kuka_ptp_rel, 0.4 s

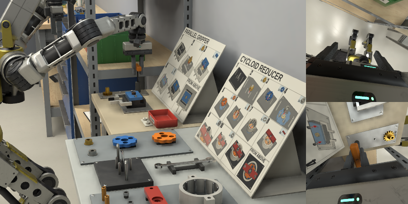R joints 128 27 -122 73 -55 90 -46, 513 -190 94, 0 0 -100, -99 14 0, 17. L joints 127 33 -68 107 138 -115 92, 255 114 224, 0 0 -100, 0 -100 0, 110. Torso joints 239. Base. Camera -194 -2085 584, 36 89 -29, 92 -38 -1

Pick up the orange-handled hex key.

R: PTP_REL {A1 0.81, A2 -0.58, A3 0.72, A4 -1.67, A5 0.52, A6 1.97, A7 -0.50}
R: GRIP(0.4)
